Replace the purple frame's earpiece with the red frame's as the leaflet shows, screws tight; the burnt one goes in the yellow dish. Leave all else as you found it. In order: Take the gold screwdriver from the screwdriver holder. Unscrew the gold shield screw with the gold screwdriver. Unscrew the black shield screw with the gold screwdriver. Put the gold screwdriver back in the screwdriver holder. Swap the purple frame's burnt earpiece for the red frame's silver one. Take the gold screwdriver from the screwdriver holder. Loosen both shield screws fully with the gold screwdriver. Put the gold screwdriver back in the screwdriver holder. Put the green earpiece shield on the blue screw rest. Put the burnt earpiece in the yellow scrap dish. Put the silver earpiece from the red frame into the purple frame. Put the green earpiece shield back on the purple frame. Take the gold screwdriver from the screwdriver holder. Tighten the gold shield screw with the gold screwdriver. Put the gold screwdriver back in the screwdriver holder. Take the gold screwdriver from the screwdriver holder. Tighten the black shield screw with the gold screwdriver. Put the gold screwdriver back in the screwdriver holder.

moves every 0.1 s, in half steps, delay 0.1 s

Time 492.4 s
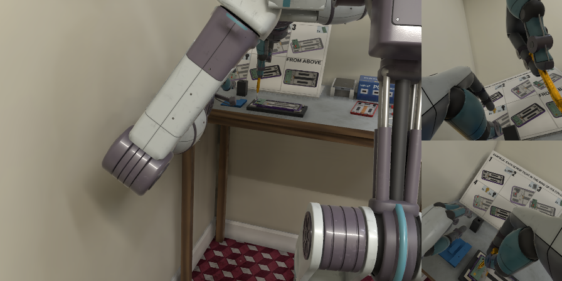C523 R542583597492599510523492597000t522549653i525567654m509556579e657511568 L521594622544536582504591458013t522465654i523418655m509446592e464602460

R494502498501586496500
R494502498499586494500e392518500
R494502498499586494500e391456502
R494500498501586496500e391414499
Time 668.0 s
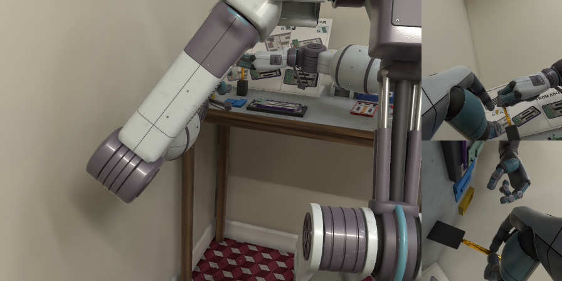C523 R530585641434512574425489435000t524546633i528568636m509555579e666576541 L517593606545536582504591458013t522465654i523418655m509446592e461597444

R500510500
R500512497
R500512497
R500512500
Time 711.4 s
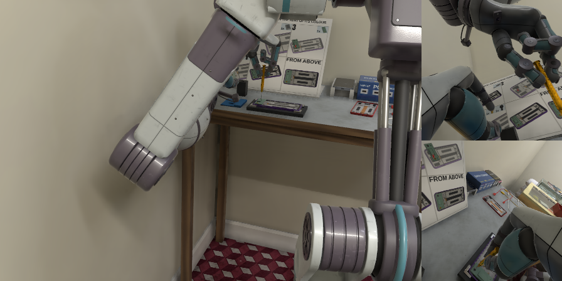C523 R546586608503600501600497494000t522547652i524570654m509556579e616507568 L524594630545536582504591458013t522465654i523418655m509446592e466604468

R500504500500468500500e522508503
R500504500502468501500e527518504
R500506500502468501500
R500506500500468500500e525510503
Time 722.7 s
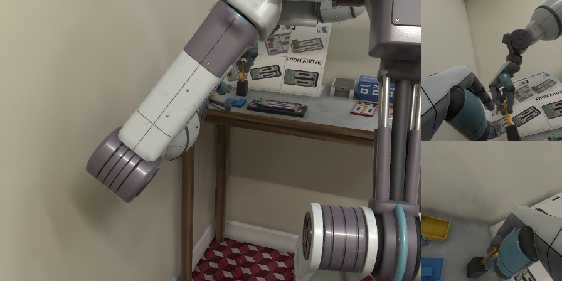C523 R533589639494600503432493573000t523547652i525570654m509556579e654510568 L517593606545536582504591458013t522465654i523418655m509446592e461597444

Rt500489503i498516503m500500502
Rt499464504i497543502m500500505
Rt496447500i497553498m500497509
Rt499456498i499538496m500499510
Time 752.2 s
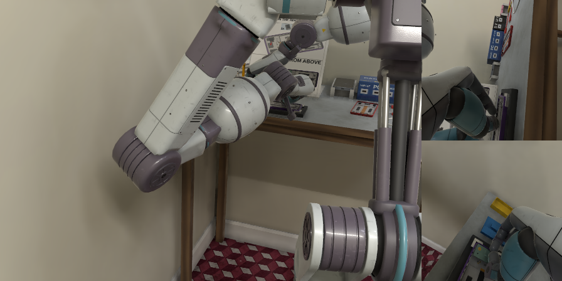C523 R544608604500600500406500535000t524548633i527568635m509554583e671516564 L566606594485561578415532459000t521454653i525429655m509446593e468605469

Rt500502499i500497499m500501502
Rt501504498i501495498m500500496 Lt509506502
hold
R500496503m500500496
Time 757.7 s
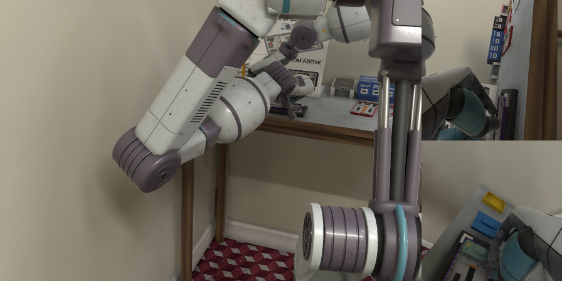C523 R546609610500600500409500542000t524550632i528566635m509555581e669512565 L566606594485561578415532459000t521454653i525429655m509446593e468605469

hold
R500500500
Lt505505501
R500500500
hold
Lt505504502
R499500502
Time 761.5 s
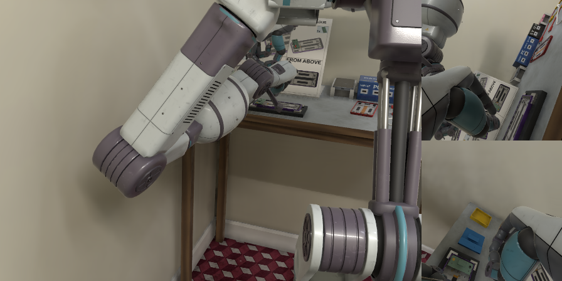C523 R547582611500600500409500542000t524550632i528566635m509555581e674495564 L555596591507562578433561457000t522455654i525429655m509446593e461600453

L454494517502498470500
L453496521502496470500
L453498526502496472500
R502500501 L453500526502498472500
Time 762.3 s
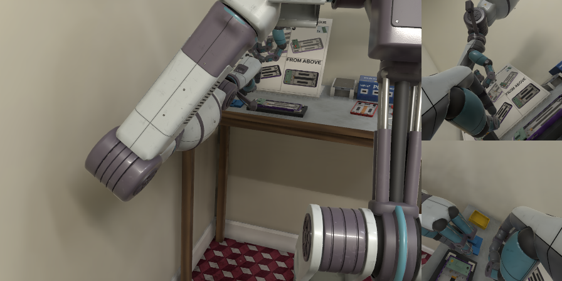C523 R547579611500600500409500542000t524550632i528566635m509555581e674494563 L537594601530552580467584457000t522455654i525429655m509446593e460598446

L469502534502498477500
L471502541500496478500
L475502546501496481500
L478502553503498482500
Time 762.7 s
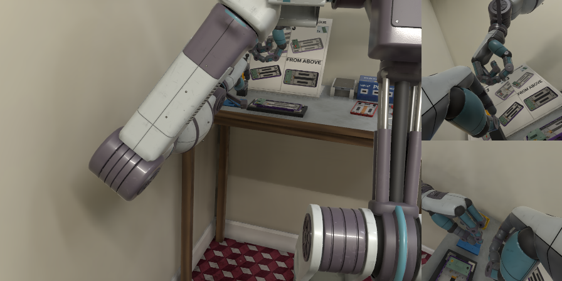C523 R547579611500600500409500542000t524550632i528566635m509555581e674494563 L530593608538546581483589457000t522455654i525429655m509446593e461599450

L483502556501498484500
L484502557500498486500
L487504557500498486500
L488502552500498486500
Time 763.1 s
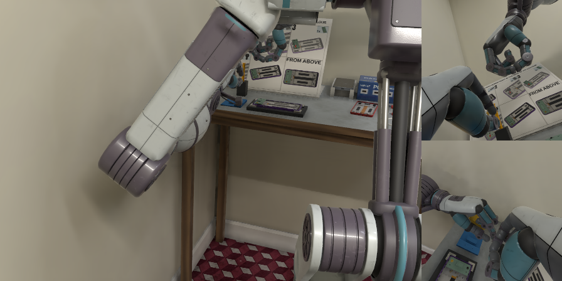C523 R547579611500600500409500542000t524550632i528566635m509555581e674494563 L526593620542540581495591458000t522455654i525429655m509446593e463602459

L488502548501498488500
L492502536500498493500
L496502517
hold
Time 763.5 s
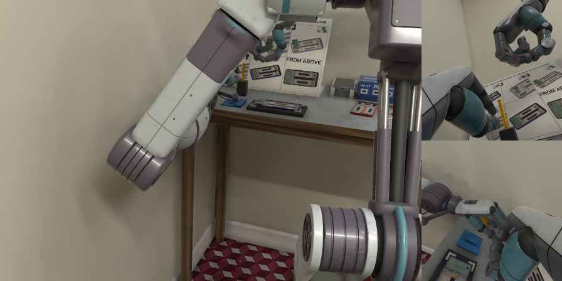C523 R547579611500600500409500542000t524550632i528566635m509555581e674494563 L524594630545536582503591458000t522455654i525429655m509446593e465604468

L498500499500500500500
hold
L500500500
R501498506500504500500 L501500496
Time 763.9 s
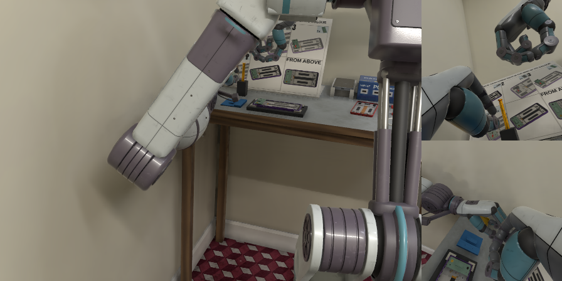C523 R547579611500600500409500542000t524550632i528566635m509555581e674494563 L524594631545536582504591458000t522455654i525429655m509446593e465604469

R502492511500508503500 L498500486
R502488518500512503500 L495500479
R502488521500516503500 L493500475
R500490524502516504500 L492498473
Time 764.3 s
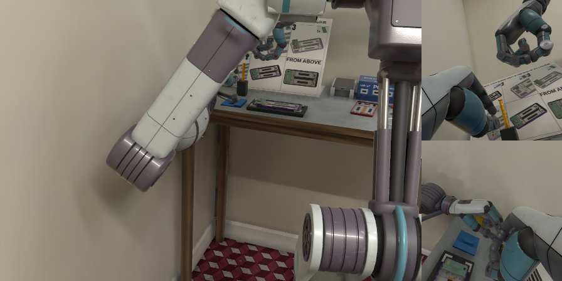C523 R547578613499600500411499546000t524550632i528566635m509555581e675493563 L523594628545536582504591458000t522455654i525429655m509446593e465603466

R498494528502516504500 L492500470
R495498531503516502500 L492498470
R490500535503516502500 L492500470
R484502537503514502500e477500506 L490502469
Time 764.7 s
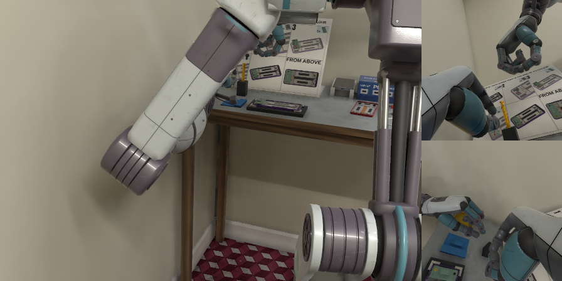C523 R547576619496600501418496557000t524550632i528566635m509555581e673492563 L522593622545536582504591458000t522455654i525429655m509446593e463602460

R480502540502514504500 L490502469
R475500539502514504500 L490500469
R472504537503514502500 L490502469
R471500538503512502500 L491498472
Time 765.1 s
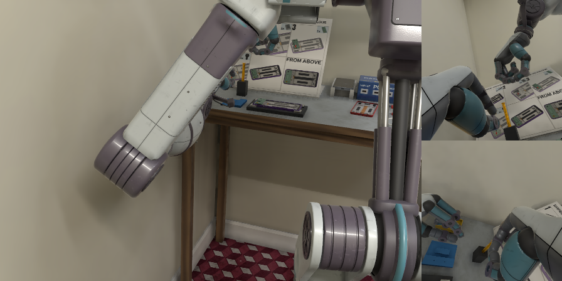C523 R543576628494600503425494565000t524550632i528566635m509555581e667493565 L519594615545536582504591458000t522455654i525429655m509446593e462599453

R468500539503510502500 L491500472
R468502536502510501500 L491500474
R468502531502508501500 L494500477
R477502523 L495498482
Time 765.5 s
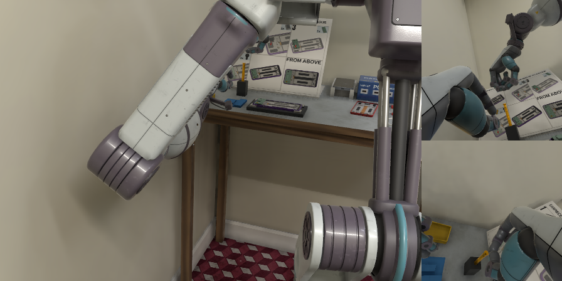C523 R536576636493600504430492571000t524550632i528566635m509555581e659495567 L517594609545536582504591458000t522455654i525429655m509446593e460597446

R490500510502502501500
hold
hold
hold
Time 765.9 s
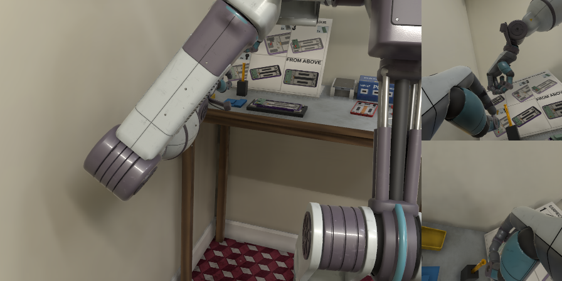C523 R533576639492600505432491573000t524550632i528566635m509555581e655496568 L517593606545536582504591458000t522455654i525429655m509446593e460596444

Rt500500501i499500502
Rt501492509i497513513m500500502
Rt499470520i494537520m500499506
Rt497447519i495554515m500499509
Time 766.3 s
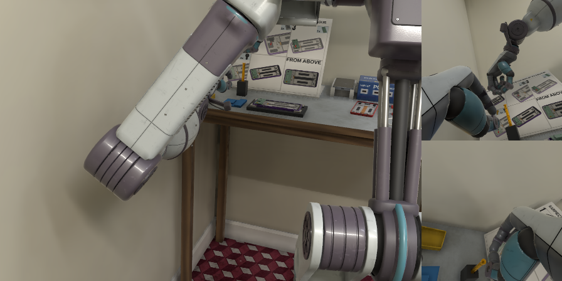C523 R533577639492600505432491573000t524548635i527569640m509555581e655496568 L517593606545536582504591458000t522455654i525429655m509446593e460596444

Rt497449510i497546504m500499509
Rt500469500m499500507
Rt500487498i501509498
Rt499494499i500504499
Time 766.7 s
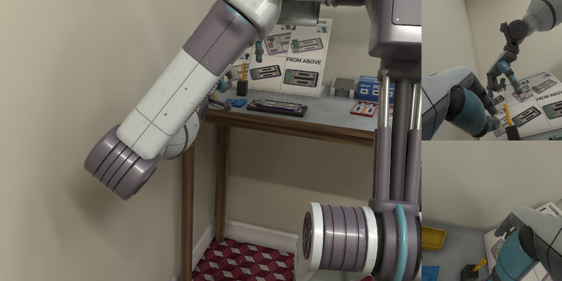C523 R533577639492600505432491573079t523491653i521626654m508554592e655496568 L517593606545536582504591458000t522455654i525429655m509446593e460596444

hold
hold
R500504500t500506501i500497501
R500506500t500510501i500495501
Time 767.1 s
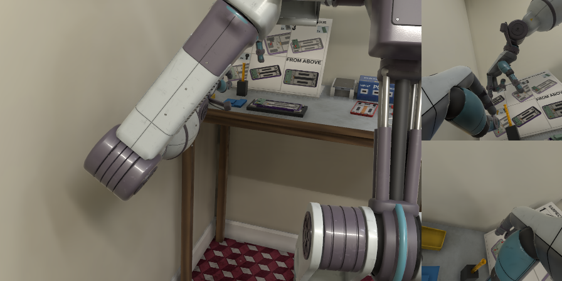C523 R533576639492600505432491573084t521487652i521628653m508554593e655496568 L517593606545536582504591458000t522455654i525429655m509446593e460596444

R500510500t500513501i500492501
R500512500t500512500i500492500
R500518500t500511500i500493499
R499520502t500510500
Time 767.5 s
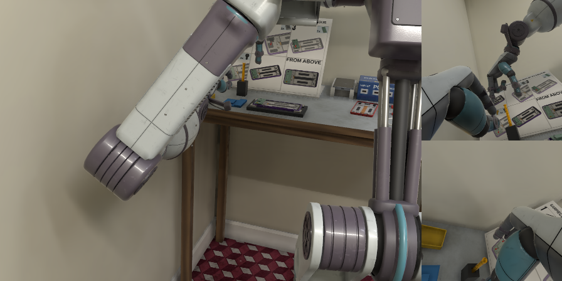C523 R533579639492600505432491573062t522503653i522616656m508554593e655498568 L517593606545536582504591458000t522455654i525429655m509446593e460596444

R497522500t500511500i500494499
R499522502t500511500i500493500
R500522503t500511500i500490500e496506502
R502522501t500510500i500490500
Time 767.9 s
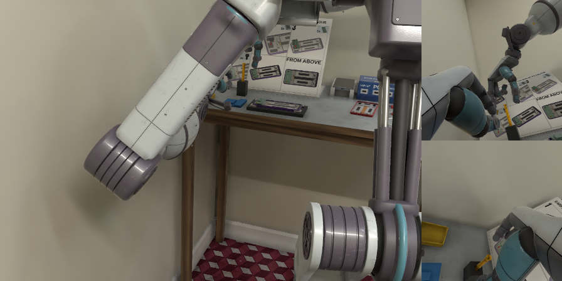C523 R533583639492600505432491573047t522514653i522609655m508554593e654500568 L517593606545536582504591458000t522455654i525429655m509446593e460596444

R502522501t500509500i500489500
R502518501t500508500i500489500
R500518500t500508500i501489500
R498516499t500502500i501489500
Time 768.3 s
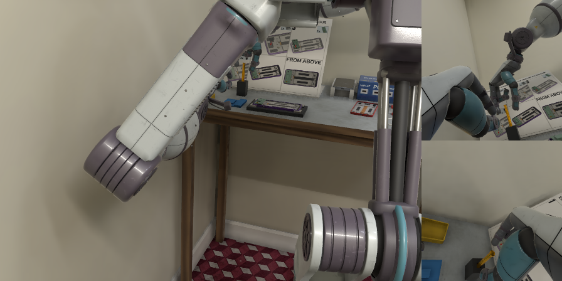C523 R533588639492600505432491573029t522525653i522595655m508554593e654502569 L517593607545536582504591458000t522455654i525429655m509446593e459597444

R497512500t500502500i500494500
R499510502t500502500i500496500
Ri500497499m500500499
Rt499500500i500498500
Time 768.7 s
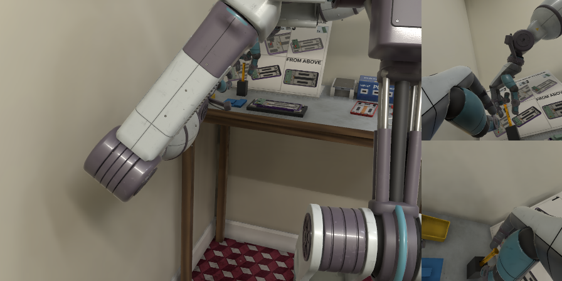C523 R533590639492600505432491573020t522529653i523586655m508554593e653504569 L517593606545536582504591458000t522455654i525429655m509446593e459597444

Rt499500500
Rt500504499i500497499m500500499
Rt500502500i499500500m500500501
Ri500501500
Ri500501500
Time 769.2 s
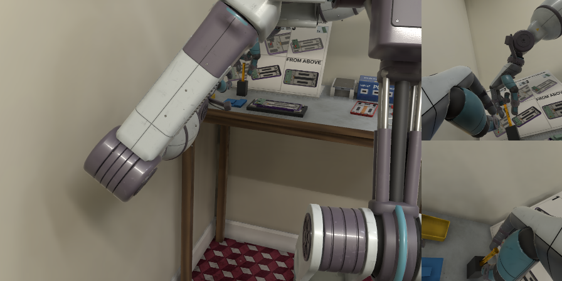C523 R533591639492600505432491573016t521532653i523583655m508554592e653504569 L517593606545536582504591458000t522455654i525429655m509446593e459597444

R501500498i500499500
Rt500504499i500496499m500500498
R500498497t500502500i500500501m500501500
R500498497t500505500i500498500
Ri500497500
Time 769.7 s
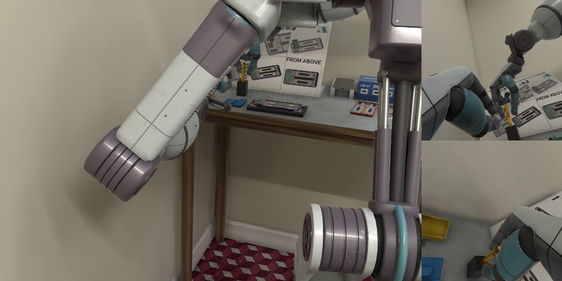C523 R533590639492600505432491573014t521534653i523583655m508554592e653504569 L517593606545536582504591458000t522455654i525429655m509446593e459597444

Rt500501500i500497500
Rt501504499i501494499m500500497
Rt500501500i500499500m500499500
Rt500501500i500499500
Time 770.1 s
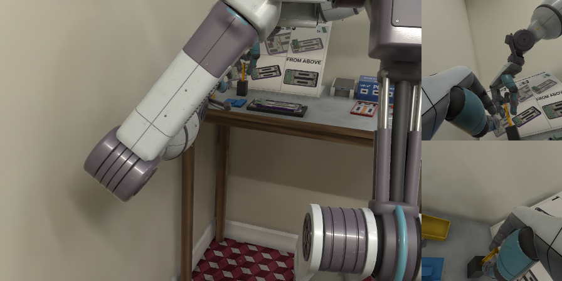C523 R533590639492600505432491573010t521537653i523579655m508555592e653504569 L517593606545536582504591458000t522455654i525429655m509446593e459597444

Rt500503499i500497499m500500498
Rt500501500i500499500m500501501
Rt500503501i500497501
Rm500500502
Rt500504500i501496500
Rt500506500i501494500
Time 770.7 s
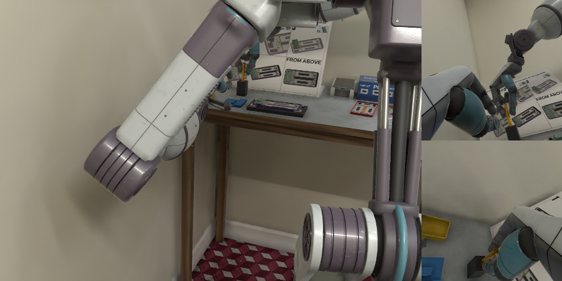C523 R533590639492600505432491573004t522541654i524576655m508555593e653504569 L517593606545536582504591458000t522455654i525429655m509446593e459597444

Ri501494500
Rt499505500i500495500
Rt500502499i500497499
Rt500505498i501494498m500500497
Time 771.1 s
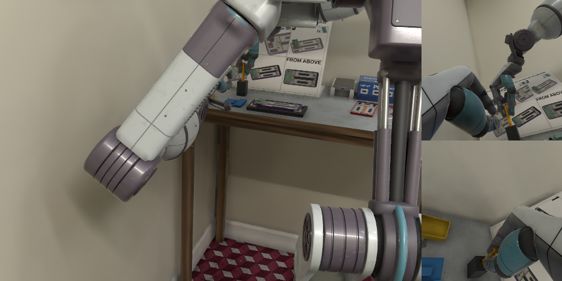C523 R533590639492600505432491573000t522545654i524571656m508554593e653504569 L517593606545536582504591458000t522455654i525429655m509446593e459597444

Rt501506498m500499496
Rt501507498i501492498m500500496
Rm500500496
Rm500500496
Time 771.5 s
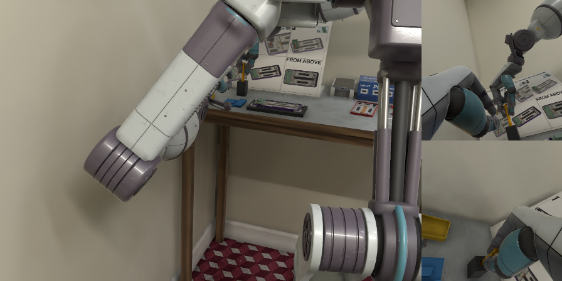C523 R533590639492600505432491573000t521545653i524571655m508554589e653504569 L517593607545536582504591458000t522455654i525429655m509446593e459597444

Rm500500496
hold
Rt501508498i501492497m501500496
Rt501513496i502488495
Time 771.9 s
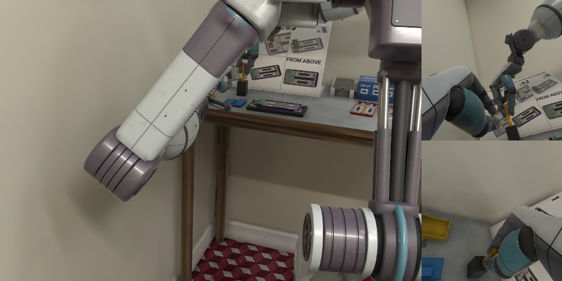C523 R533590639492600505432491573000t521545653i524570656m508554584e653504569 L517593606545536582504591458000t522455654i525429655m509446593e459597444

Rt501514496i502486495m500501497
Rt502514496m500501498
Rm500501498
hold
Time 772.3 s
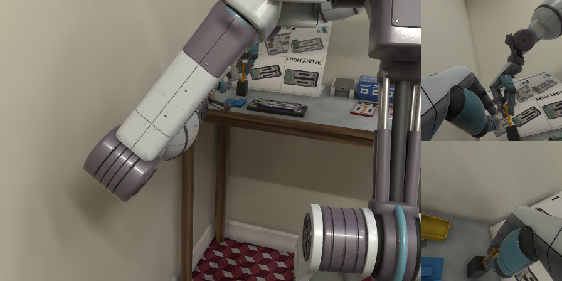C523 R533590639492600505432491573000t521546653i524570655m509555580e653504569 L517593606545536582504591458000t522455654i525429655m509446593e459597444

hold
R501498498t502517494i503481493m500500499
R501496498t503518493
R500492500t503519493i504480492
R502488501
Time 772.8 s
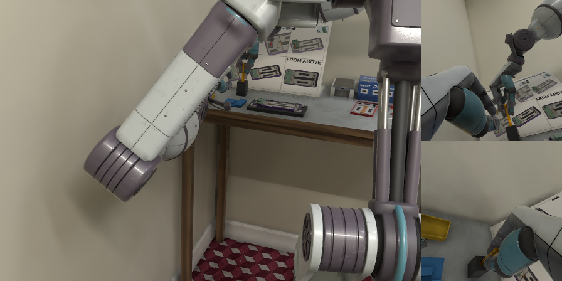C523 R533590639492600505432491573000t521547653i524570655m509556579e653504569 L517593607545536582504591458000t522455654i525429655m509446593e459597444

R501482498
R501478498
R503472500
R503470500
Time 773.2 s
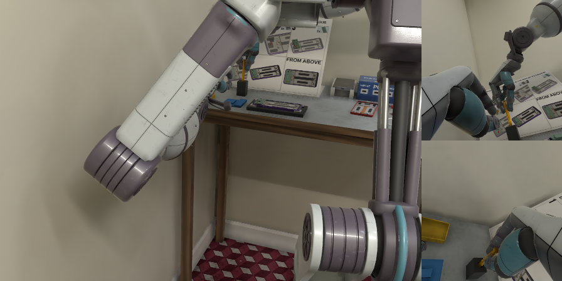C523 R533587639492600505432491573000t521547653i526570655m509556579e654501568 L517593607545536582504591458000t522455654i525429655m509446593e459597444

R501466498
R500466497
R500468497
R500470500
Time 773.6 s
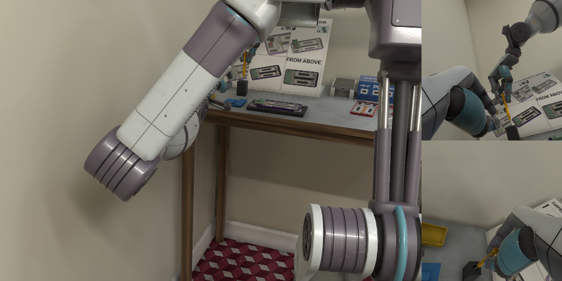C523 R533580638492600505432491573000t521547653i526570655m509556579e655497568 L517593606545536582504591458000t522455654i525429655m509446593e459597444

R502472501t504518494
R500476500500502500500
R501486498500508500500
R501494498500514500500
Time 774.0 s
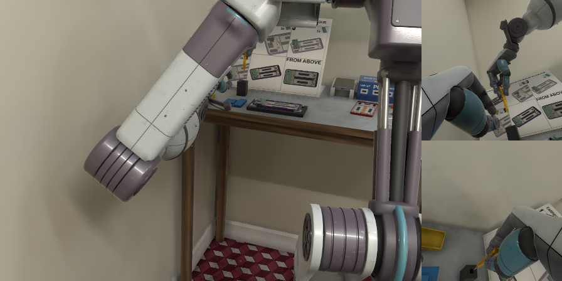C523 R533573638492600505433491574000t521547653i526570655m509556579e656493568 L517593606545536582504591458000t522455654i525429655m509446593e459597444

R500498497498524499500t505519494i501481493
R502498494498532499500
R503498485498542499500e483480500
R507498480500550500500
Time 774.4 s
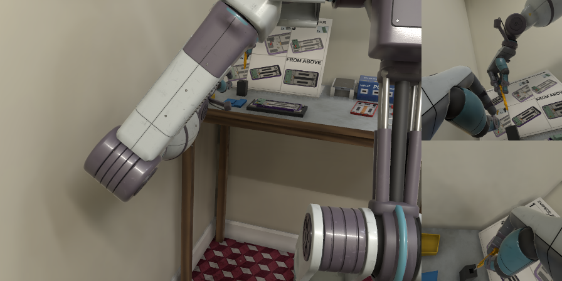C523 R534573638493600506446492583000t521547653i524570655m509556579e655492568 L517593607545536582504591458000t522455654i525429655m509446593e459597444

R507496473500552500500
R510498468498552499500
R512498465497552498500
R512500462498552496500
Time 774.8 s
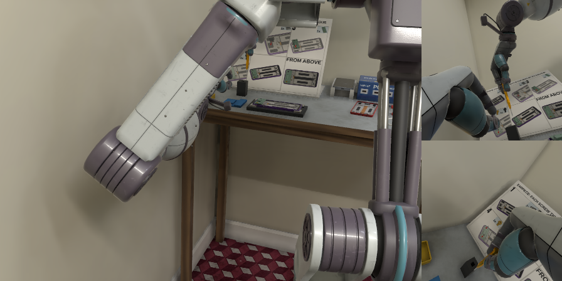C523 R536572632495600507480492598000t522547653i524570655m509556579e651489568 L517593606545536582504591458000t522455654i525429655m509446593e459597444

R513500458498554496500e462502503
R515502457498554496500e469536505
R517506458500552497500e475566507
R519516459500552497500e475588507
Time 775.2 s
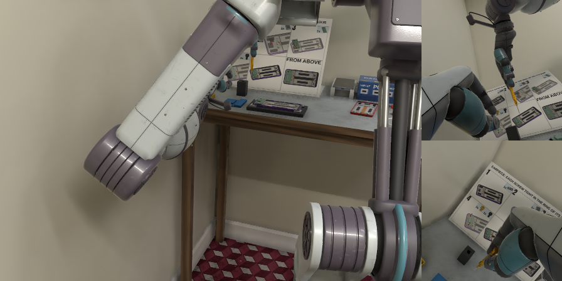C523 R540572623498600507524494597000t522547653i524570655m509556579e644496569 L517593606545536582504591458000t522455654i525429655m509446593e460596444

R515516461498554496500e468582504
R513518460498554496500
R511514464498552496500 L501500506
R510510468500552497500 L502500514
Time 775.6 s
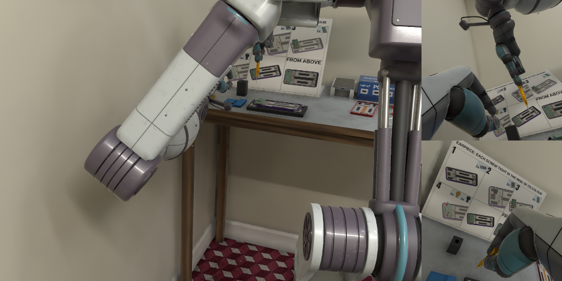C523 R543575615500600506556494583000t522547653i524570655m509556579e640507570 L517593607545536582504591458000t522455654i525429655m509446593e459597444

R509514472500554497500 L506502519
R508514479497554498500e451510497 L508502523
R503512485497552498500e446474497 L507500525
R499510492498552496500e443454497 L507498525
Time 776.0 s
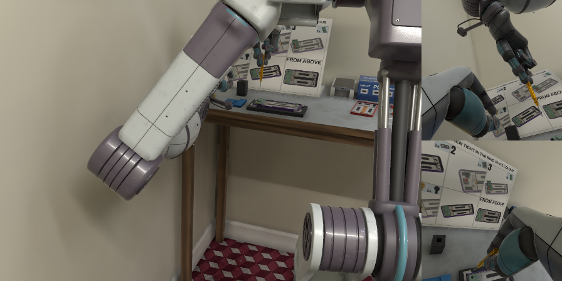C523 R545577610503600506583494555000t522547653i524570655m509556579e631512569 L518594610545536582504591458000t522455654i525429655m509446593e460598448

R498510496500552497500e442458496 L507500525
R498512499498554499500e447470495 L508502527
R499506502497554500500e451474493 L510496531
R500510500497552500500e454486492 L509504528
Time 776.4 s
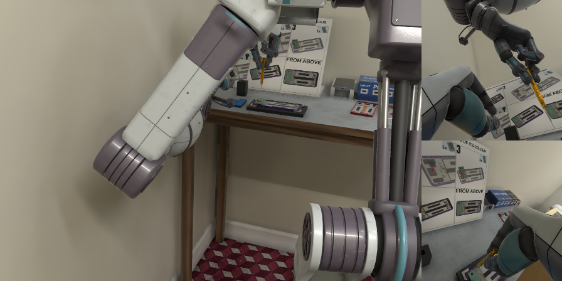C523 R545579608506600504598494519000t522547653i524570655m509556579e620503568 L520593616545536582504591458000t522455654i525429655m509446593e462600454

R499506502498552499500e458490490 L509500528
R499510502498552499500e461498493 L509502526
R497510500498548499500e469502493 L509500526
R499508502500544500500e477504494 L509498526
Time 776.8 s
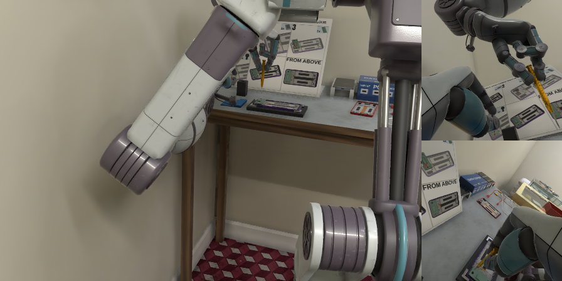C523 R545582608507600501598494480000t522547653i524570655m509556579e611501567 L522594622545536582504591458000t522455654i525429655m509446593e463602460

R500504500500538500500 L509496526
R502508501499532502500e490508498 L507502522
R502508501499524502500 L506500519
R500502500500516500500 L504498515
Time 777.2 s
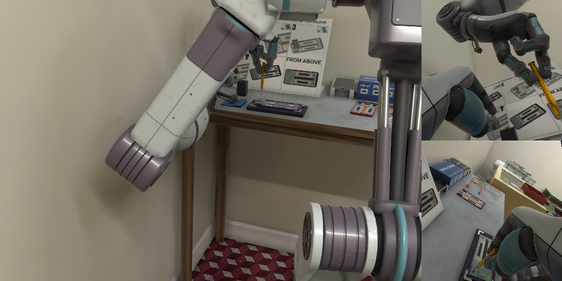C523 R545584609506600499586494450000t522547653i524570655m509556579e607503566 L524594628545536582504591458000t522455654i525429655m509446593e465603467

R500502497500508500500 L501500508
hold
L500500500
hold
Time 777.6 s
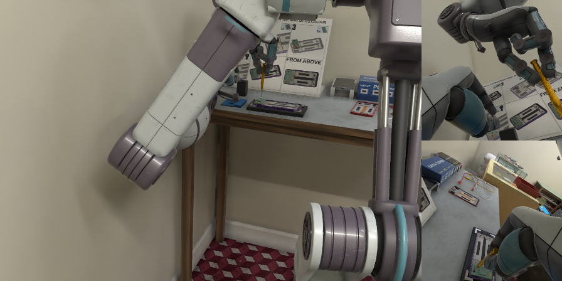C523 R545584608506600498584494445000t522547653i524570655m509556579e607504566 L524594630545536582504591458000t522455654i525429655m509446593e465603468

hold
R500500500500498500500
R498500499500496500500
R500502497500494500500
R501502496500494500500
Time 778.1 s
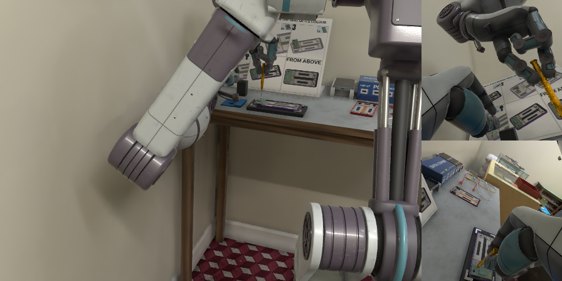C523 R545584608506600498585494447000t522547653i524570655m509556579e607503566 L524594630545536582504591458000t522455654i525429655m509446593e465603468

R501504496500494500500
R500504497
R498502499497498500500
hold
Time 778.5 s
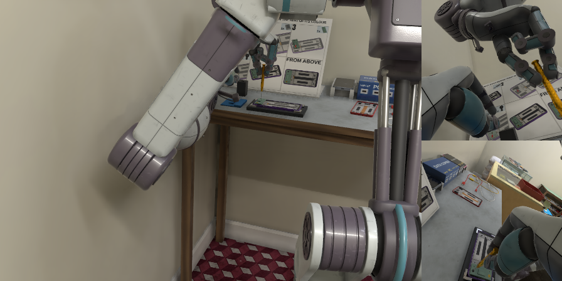C523 R545585607506600499586494450000t522547653i524570655m509556579e607503566 L524594630545536582504591458000t522455654i525429655m509446593e465603468

R500500500500500500500
hold
hold
R500500500500498500500
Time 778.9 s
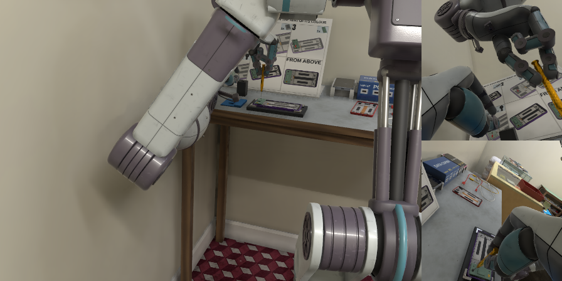C523 R545585607506600498587494450000t522547653i524570655m509556579e607503566 L524594630545536582504591458000t522455654i525429655m509446593e465603468

R500500500501496498500
R500500500503494500500
R500502500503494500500e504506501
R502502501501494498500
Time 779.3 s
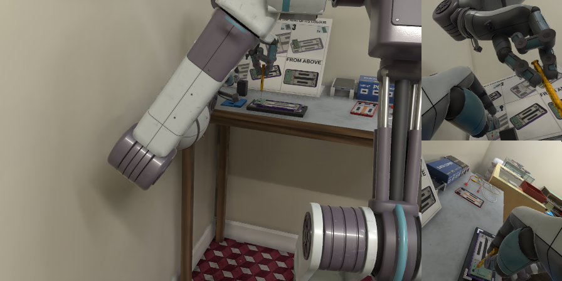C523 R545585608507600500588494453000t522547653i524570655m509556579e607503566 L524594630545536582504591458000t522455654i525429655m509446593e465603468

R502502501501494498500
hold
hold
hold
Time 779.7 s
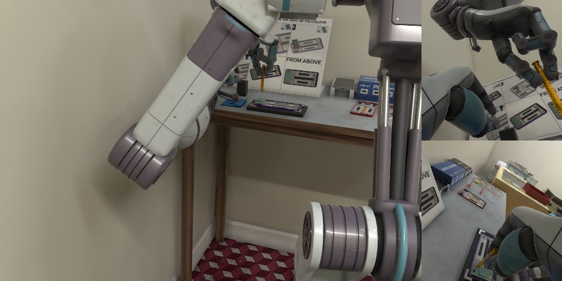C523 R545585608508600500590493456000t522547653i524570655m509556579e608504566 L524594630545536582504591458000t522455654i525429655m509446593e465603468

R500498500499498502500
R498498499499496502500
R497498500499494502500
hold
R500500500500498500500
